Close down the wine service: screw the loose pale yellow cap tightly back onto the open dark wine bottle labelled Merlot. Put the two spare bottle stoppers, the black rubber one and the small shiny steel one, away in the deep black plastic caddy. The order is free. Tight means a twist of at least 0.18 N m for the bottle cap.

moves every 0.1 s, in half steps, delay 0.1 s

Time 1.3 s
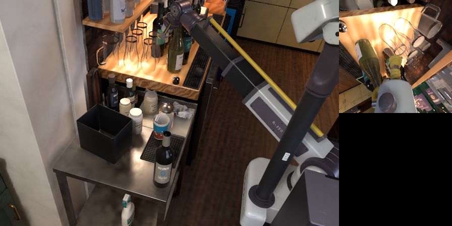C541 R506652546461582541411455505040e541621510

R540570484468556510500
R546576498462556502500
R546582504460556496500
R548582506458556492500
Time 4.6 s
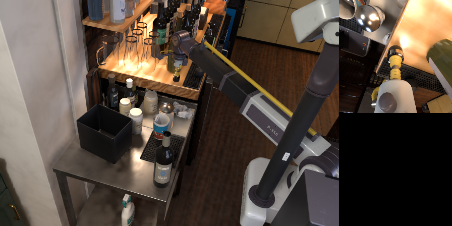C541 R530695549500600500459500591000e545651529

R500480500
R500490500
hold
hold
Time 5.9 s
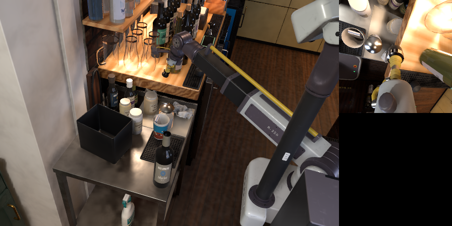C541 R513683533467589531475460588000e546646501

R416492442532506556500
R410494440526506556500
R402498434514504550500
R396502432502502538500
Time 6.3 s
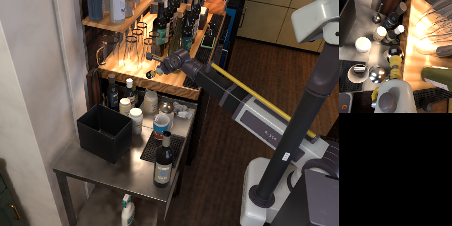C541 R495682521440565547497440580000e544655483

R392506432488502520500
R392510432474504502500
R398516434464506484500
R404524440456506468500
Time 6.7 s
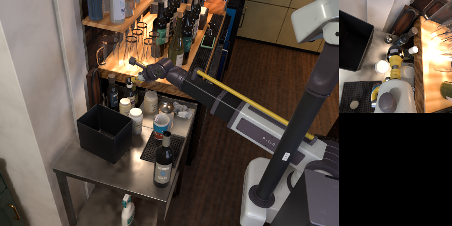C541 R475684507438568539503452588000e525655476

R414532446454508458500
R424540452456510452500
R432552458460512448500
R436564462462512446500
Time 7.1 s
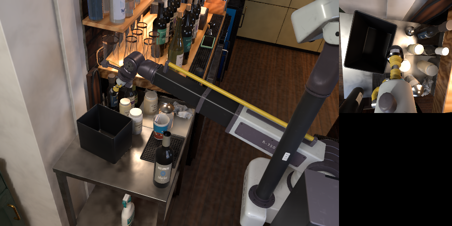C541 R459692497466592519499480598000e497651477

R442578468468514450500
R450586472474514458500
R464598478482512470500
R476602486488508482500
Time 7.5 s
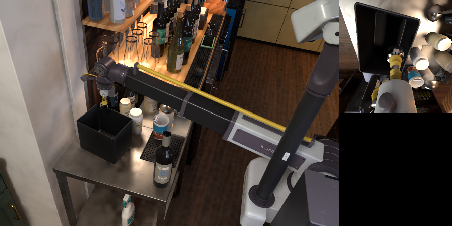C541 R448709491496600502505498600000e473663480

R490604492494506490500
R496602498
R500598500
R500592500
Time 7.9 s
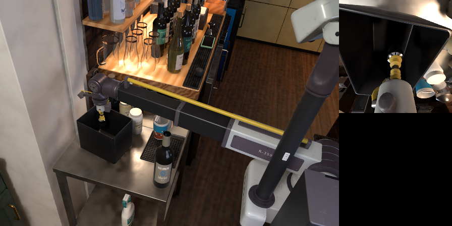C541 R447730490500600500507500600000e470681480

R502586500
R500582500
R500572500
R500562500
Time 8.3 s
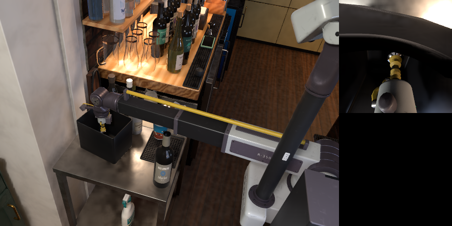C541 R447746490500600500507500600000e470696480

R500546500
R502532500
R500518500
R500510500
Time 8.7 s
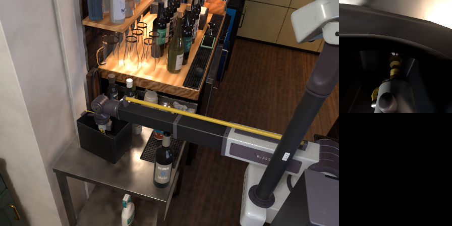C541 R447754490500600500507500600000e470702480

R500506500
hold
hold
R500500500500500500530
hold
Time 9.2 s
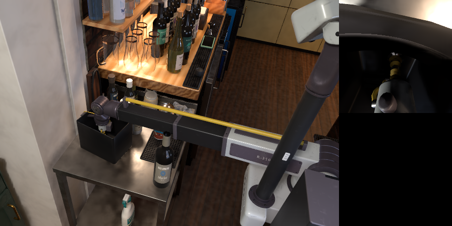C541 R447754490500600500507500600000e470703480

R500498500
R500496500
R500490500
R502482500
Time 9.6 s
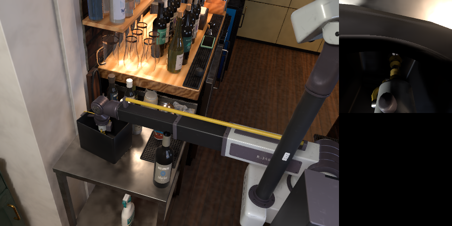C541 R447754490500600500507500600040e470702480

R502462500
R500442500
R500416500
R500400500
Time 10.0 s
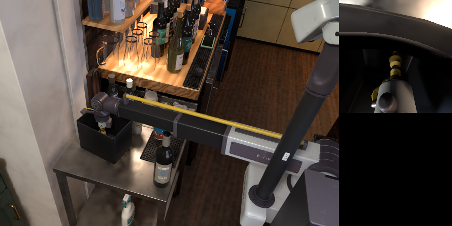C541 R447745490500600500507500600040e470693480

R500386500502500502500
R500380500502498506500
R502376502508498516500
R508378504514500530500
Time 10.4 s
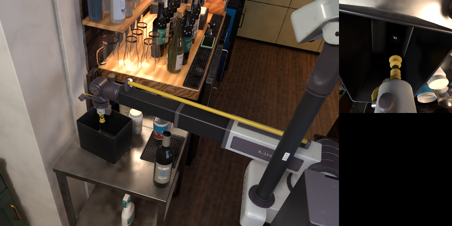C541 R447722490497600501506499600040e472672479

R518388510520502544500
R530402518526502554500
R546422528530504560500
R562440536532506562500
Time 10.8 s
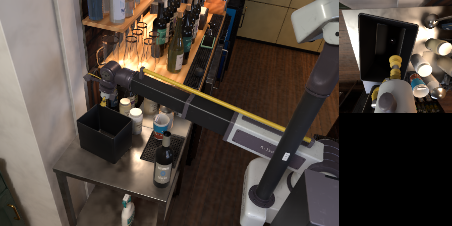C541 R451701493467593516510487599040e493659475

R576454546532508560500
R586464554530510556500
R596472560526512546500
R604474564522514534500
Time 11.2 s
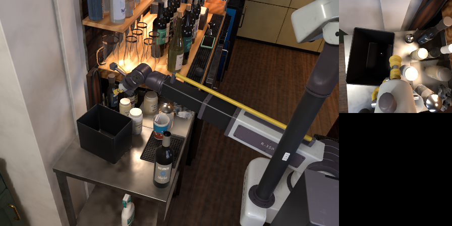C541 R467692503436568536524473593040e522663474

R610478570514516520500
R614482570508516508500
R614486570502518500500
R614486572502518498500
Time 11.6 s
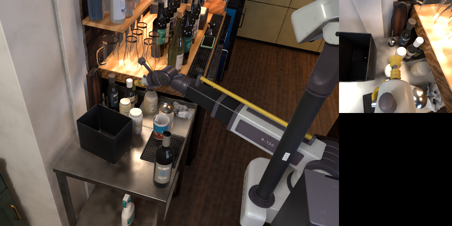C541 R489688517433556548537469588040e543663480

R612488572500518498500
R614490572500518496500
R612490570496520492500
R612492570492520488500
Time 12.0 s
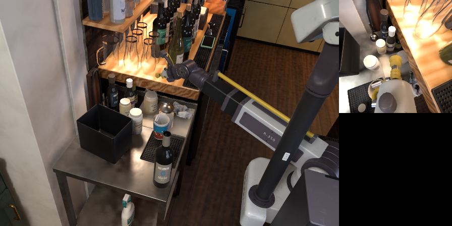C541 R511686531440558556546468583040e560661488

R610492570480520478500
R606494568468518470500
R596494566456518462500
R590496562448516460500
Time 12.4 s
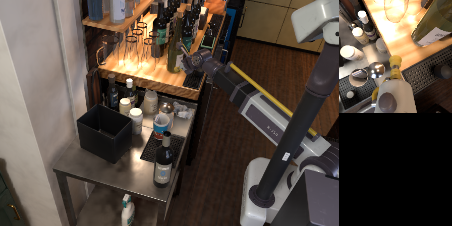C541 R532684544457574552552473581040e569652503

R584498560444514458500
R582502560444514460500
R578510564448514464500
R574518566452514468500
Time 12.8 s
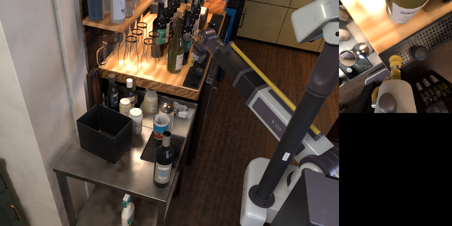C541 R549684557485596523555489583040e570643529

R556520556464510476500
R536516540476508486500
R518510520488504494500
hold
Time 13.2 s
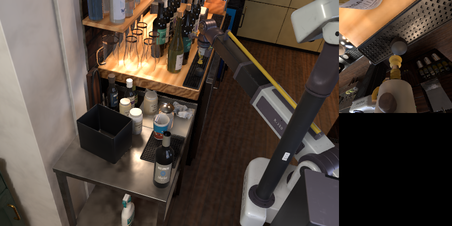C541 R559688567499600501560500580040e572645545

hold
hold
hold
R500508500
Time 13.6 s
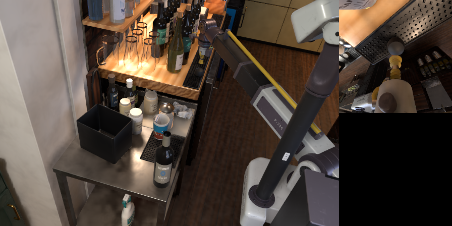C541 R560688567500600500560500580040e572645545

R500518500
R502528502
R502534502
R502530502
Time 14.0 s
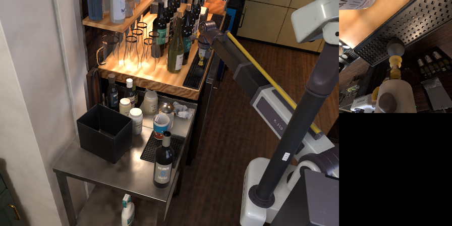C541 R560692567500600500560500580040e572649546

R500524500500500500460
R500516500
R500512500
R500508500
